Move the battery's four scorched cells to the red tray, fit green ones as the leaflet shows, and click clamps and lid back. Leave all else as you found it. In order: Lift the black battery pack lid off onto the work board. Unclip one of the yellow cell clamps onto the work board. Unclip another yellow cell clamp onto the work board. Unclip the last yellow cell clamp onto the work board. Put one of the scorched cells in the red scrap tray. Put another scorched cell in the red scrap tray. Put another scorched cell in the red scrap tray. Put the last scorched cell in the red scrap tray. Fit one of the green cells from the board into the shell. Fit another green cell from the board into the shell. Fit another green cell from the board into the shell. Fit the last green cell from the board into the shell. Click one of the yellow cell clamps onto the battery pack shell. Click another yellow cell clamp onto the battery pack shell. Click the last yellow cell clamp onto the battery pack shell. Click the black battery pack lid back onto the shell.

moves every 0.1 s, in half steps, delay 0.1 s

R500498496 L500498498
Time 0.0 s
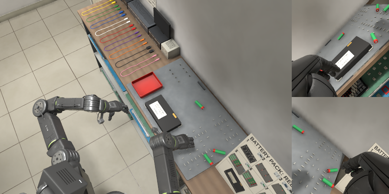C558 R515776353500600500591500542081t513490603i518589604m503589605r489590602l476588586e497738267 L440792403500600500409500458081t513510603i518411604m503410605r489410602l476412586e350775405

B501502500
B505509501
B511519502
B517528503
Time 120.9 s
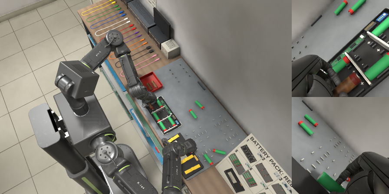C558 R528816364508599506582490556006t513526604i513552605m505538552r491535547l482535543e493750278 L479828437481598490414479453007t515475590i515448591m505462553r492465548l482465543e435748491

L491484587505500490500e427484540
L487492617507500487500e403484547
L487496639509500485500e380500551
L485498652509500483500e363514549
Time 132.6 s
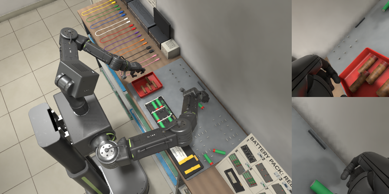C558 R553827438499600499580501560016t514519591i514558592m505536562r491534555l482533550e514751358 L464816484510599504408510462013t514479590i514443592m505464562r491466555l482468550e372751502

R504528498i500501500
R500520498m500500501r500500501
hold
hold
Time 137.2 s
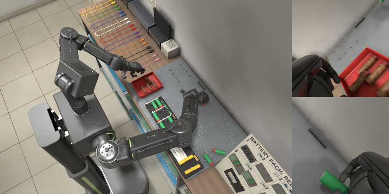C558 R552826438500600500580500560007t514525590i515551592m505538552r492535547l482535543e515752357 L464817484510599504408510462013t514479590i514443592m505464562r491466555l482468550e372750502

R379468471506514506500e509462461
R351482465509518507500e507474465
R333492461509520507500e506490471
R329496461511520509500e503500486
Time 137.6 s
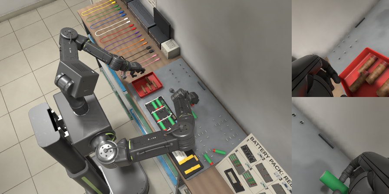C558 R534822434498600504584500554007t515525591i515551592m505538552r491536547l482535543e516746351 L463817484510599504408510462013t514479590i514443592m505464562r491466555l482468550e372751502

R333504463511518507500e500508502
R347512466509518507500
R382526473506514506500
R420540482
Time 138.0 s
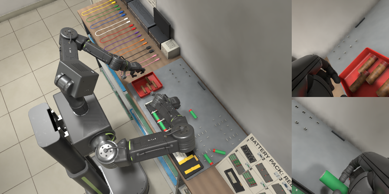C558 R509822429495599510589500545007t515525591i515551592m505538552r491536547l482535543e516747350 L463816484510599504408510462013t514479590i514443592m505464562r491466555l482468550e372750502

R457542489502504504500
R481538493
R492526495
R496520494
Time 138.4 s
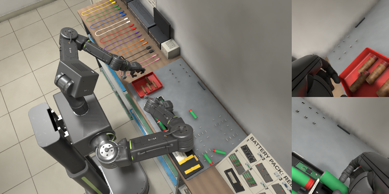C558 R502828428494599512590500543007t515525591i515551592m505538552r491536547l482535543e516752352 L464816484510599504408510462013t514479590i514443592m505464562r491466555l482468550e372750502

hold
hold
hold
hold
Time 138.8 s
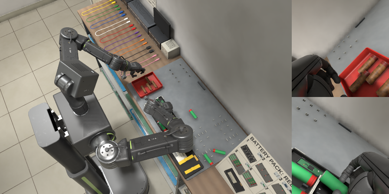C558 R501830428494599512590501543007t515525591i515551592m505538552r491536547l482535543e516754352 L463816484510599504408510462013t514479590i514443592m505464562r491466555l482468550e372750502

hold
R500506498498502498500
R500512498496502498500
R502516496
R502514494496500498500e497504510
R503510492e498498506
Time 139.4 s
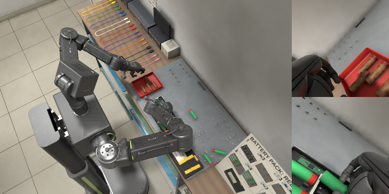C558 R501832428494599510591501542007t515525591i515551592m505538552r491536547l482535543e515755353 L463816484510599504408510462013t514479590i514443592m505464562r491466555l482468550e372750502

R503504490
R505502490
R505502488
R503504492496500496500
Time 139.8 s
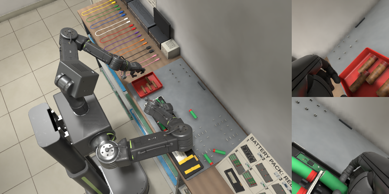C558 R502833427495599509591501542007t515525591i515551592m505538552r491536547l482535543e515755353 L463816484510599504408510462013t514479590i514443592m505464562r491466555l482468550e372751502

R502506494489500493500
R500508496483500491500e491492535
R500508498481502489500e487486545
R498508500483502491500e487486543
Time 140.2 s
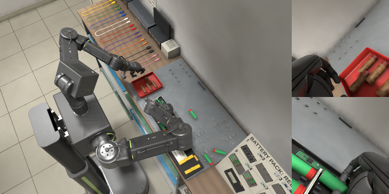C558 R502834426498600505591500542007t516525591i515551591m505538552r491536547l482535543e515755355 L463816484510599504408510462013t514479590i514443592m505464562r491466555l482468550e372751502

R498510500487500491500
R498510500492500495500
R498512498
R498510498
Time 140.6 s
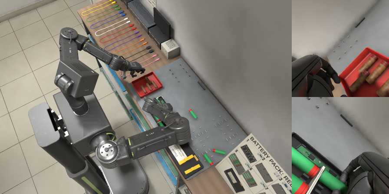C558 R502836426502600497591500542007t516525591i515551591m505538552r491536547l482535543e513753361 L463816484510599504408510462013t514479590i514443592m505464562r491466555l482468550e372751502

R498510498
R500506498t499506498
hold
hold
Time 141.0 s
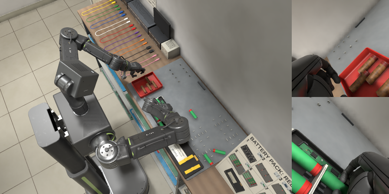C558 R502837426502600496591500542007t515525590i515551591m505538552r491536547l482535543e513754362 L463816484510599504408510462013t514479590i514443592m505464562r491466555l482468550e372751502

R500498498
hold
hold
hold
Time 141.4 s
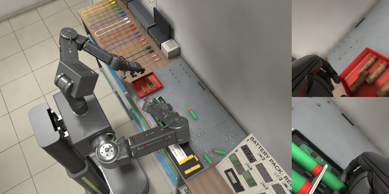C558 R502837426502600496591500542007t515525591i515551591m505538552r491536547l482535543e513754362 L463817484510599504408510462013t514479590i514443592m505464562r491466555l482468550e372751502

Ri501494498
Rt500502499i500498499
Rt500499500i500501500
hold
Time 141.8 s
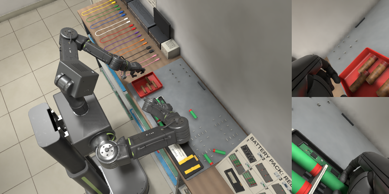C558 R502837426502600496591500542007t515525591i515551592m505538552r491536547l482535543e513754362 L463816484510599504408510462013t514479590i514443592m505464562r491466555l482468550e372751502

Rt500498500i500502500
Rt500497500i500503500
hold
Rt500499500
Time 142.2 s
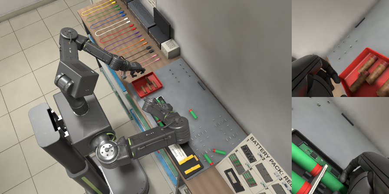C558 R502837426502600496591500542010t515523591i515553591m505538552r491536547l482535543e513754362 L463816484510599504408510462013t514479590i514443592m505464562r491466555l482468550e372751502

Ri499502500m500500502r500499501l500500501
Rt500501500m500499505
Rm500498506r500500504l500498504
R498486498i500501500m500499506r500499504l501497504
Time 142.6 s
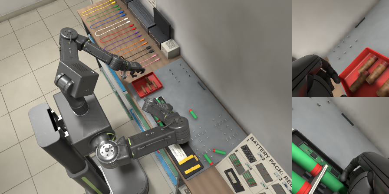C558 R502837426502600496591500542012t515522591i514555591m505537554r491535547l481535543e513754362 L463816484510599504408510462013t514479590i514443592m505464562r491466555l482468550e372751502

R500470498m500500505r500499506l501498505
R512446497e504448494 Le502502500
R532430494r500500504l500501502e505424486
R566428491496498498500m500500501r500500502l500500501e504418478
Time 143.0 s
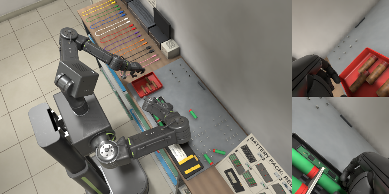C558 R503834426502600496591499542012t514522591i514556591m505536561r491534553l482532548e513752361 L463816484510599504408510462013t514479590i514443592m505464562r491466555l482468550e372751502

R601436486488498495500l500500501
R631456486479494490500
R647476487473494486500
R647494487471492486500
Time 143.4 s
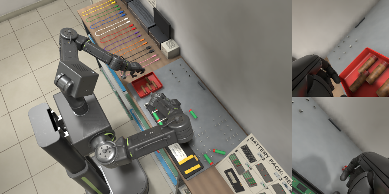C558 R516824425505599491590500543012t514522591i514556591m505536562r491534555l482533550e514741357 L463816484510599504408510462013t514479590i514443592m505464562r491466555l482468550e372751502

R637508488473492486500
R606524490479494488500
R570538493487496491500
R536542495493498492500
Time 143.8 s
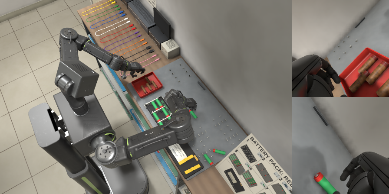C558 R537824423511597477588501547012t514522591i514556591m505536562r491534555l482533550e514741357 L464816484510599504408510462013t514479590i514443592m505464562r491466555l482468550e372751502

R516540497
R506530498e500534506
R502522498
hold
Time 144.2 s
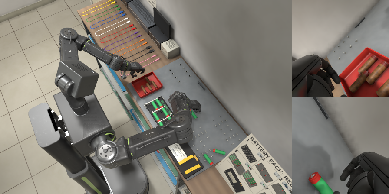C558 R542830422514595474588500547012t514522591i514556592m505536562r491534555l482533550e514746359 L463816484510599504408510462013t514479590i514443592m505464562r491466555l482468550e372751502

R500506498500500500500
hold
R498500498
hold
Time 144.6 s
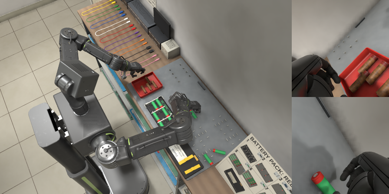C558 R543832422515595474588500547012t514522591i514556591m505536562r491534555l482533550e514748359 L463816484510599504408510462013t514479590i514443592m505464562r491466555l482468550e372751502

hold
hold
R500512496t500498500i500502500
R498524496e500528498
R498534496e500540498
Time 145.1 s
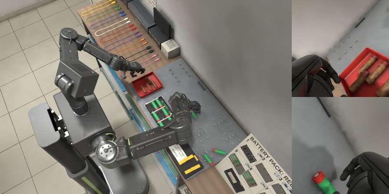C558 R542833422515595474588500547013t514521591i514557592m505536562r491534555l482533550e514748359 L463816484510599504408510462013t514479590i514443592m505464562r491466555l482468550e372751502

R498536496500498502500e500542498
R498526496e500532496
Re500518498
hold
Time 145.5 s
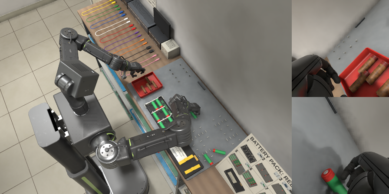C558 R542838422514595474588501548014t514520591i514558592m505536562r491534555l482533550e514754358 L464816484510599504408510462013t514479590i514443592m505464562r491466555l482468550e372751502

hold
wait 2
Rt500505500i500495500
hold
Ri500495500
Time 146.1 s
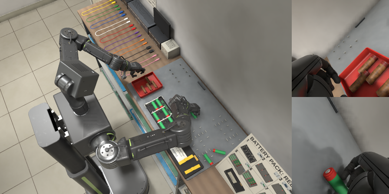C558 R542838422514595474588500548014t514521591i514558592m505536562r491534555l482533550e514755358 L463816484510599504408510462013t514479590i514443592m505464562r491466555l482468550e372751502

Ri501495500
Ri501495500
Rt500498499i500499499
Rt500501498i500497498m500500499r500500499l501500499
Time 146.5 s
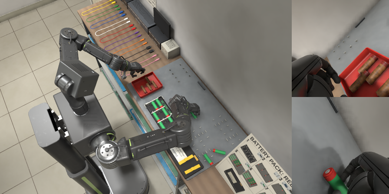C558 R542838422514595474588500548007t514524591i515552592m505536562r491534555l482533550e514755358 L463816484510599504408510462013t514479590i514443592m505464562r491466555l482468550e372751502

Rt501505497i501496497m500500497r500500497l501500498
Ri501495498
Rt501507498i501494498m500500497l501500498
Rm500500497r500500498l501500498
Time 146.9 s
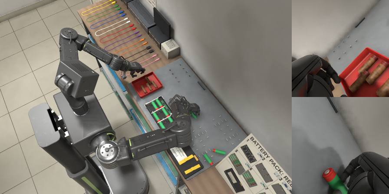C558 R542838422514595474588500548007t515525590i515552591m505536560r491534553l482533548e514755358 L463816484510599504408510462013t514479590i514443592m505464562r491466555l482468550e372751502

Rr500500498
R500498498i501493497m500500497r500500498l500500498
R500494498r500500498l500500498
R500482498
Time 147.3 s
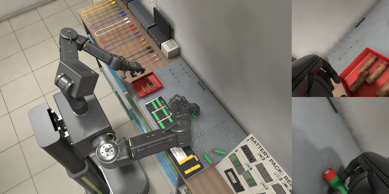C558 R542838422514595474588500548007t515525590i515551592m505536557r492534551l483533546e514755358 L463816484510599504408510462013t514479590i514443592m505464562r491466555l482468550e372751502

R500466498m500500498r500501498l500501498
R500454498
R500450498
R498458498
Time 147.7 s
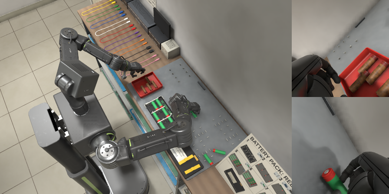C558 R542834422514595474588500548007t515525591i515551592m505536554r492534549l482534544e515752357 L463816484510599504408510462013t514479590i514443592m505464562r491466555l482468550e372751502

R500472498m500501499r500501499l500501499
hold
hold
hold
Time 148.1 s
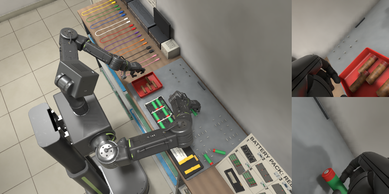C558 R542829422514595474588500548007t515525591i515551592m505537553r492535548l482534543e515749356 L463816484510599504408510462013t514479590i514443592m505464562r491466555l482468550e372751502

Rr500501499
hold
R498488498
R494466498500496500500
R484454499498480502500e503464486
R468452502496456504500e504454476
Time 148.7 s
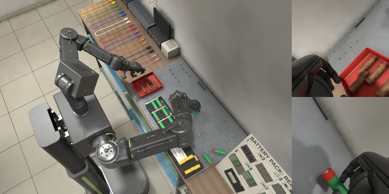C558 R542828422514595474587500548007t515525591i515551592m505537553r492536547l482535543e515749355 L463816484510599504408510462013t514479590i514443592m505464562r491466555l482468550e372751502

R450464506490432507500
R436480509489414509500
R429490509485402509500
R425498510483396509500e501472482
